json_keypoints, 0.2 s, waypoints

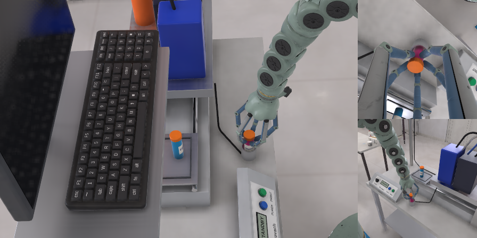R 281 -421 88, 14 -17 -98, 89 46 5, 23, tips 0 -19 191, 16 -5 190, 9 13 190, -11 15 190, -20 -6 190. Camera 1037 238 1381, -39 -51 -76, -72 68 -9
{"arm": {"points": [264.6, -401.5, 204.9, 262.1, -431.4, 86.7, 300.5, -411.3, 88.8], "thumb": [0.0, -19.0, 190.7], "index": [16.3, -5.3, 190.1], "middle": [9.4, 13.0, 190.5], "ring": [-11.0, 15.1, 189.6], "little": [-19.6, -6.4, 190.1]}}

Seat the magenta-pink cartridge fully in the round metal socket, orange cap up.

{"arm": {"points": [264.6, -401.4, 200.9, 268.7, -427.9, 83.1, 293.9, -414.8, 84.4], "thumb": [0.0, 2.9, 181.0], "index": [-0.7, -0.3, 183.0], "middle": [-3.6, -12.1, 178.3], "ring": [2.1, 0.1, 182.3], "little": [0.4, -3.4, 182.1]}}
